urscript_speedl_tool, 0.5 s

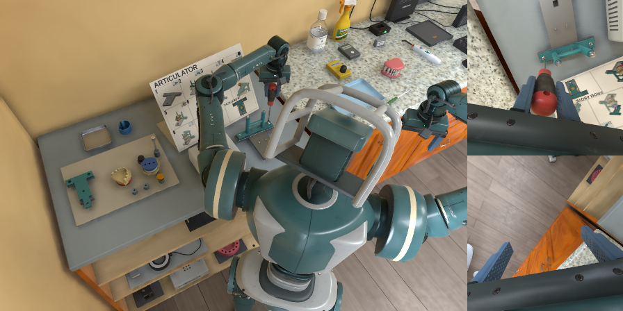R 556 830 673, 0 100 0, -97 0 25, 110. L 153 916 989, 0 100 0, -100 0 3, 31. Base. Camera 1119, 0 80 60, 100 -1 0

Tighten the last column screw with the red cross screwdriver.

speedl(in_tool([0.000, 0.000, 0.000, 0.00, 0.00, 0.00]), a=5) # right
rq_move(0) # right
speedl(in_tool([0.002, 0.001, 0.001, 0.00, 0.00, -2.19]), a=5) # left
rq_move(205) # left
set_base([0.000, 0.000, 0.000])
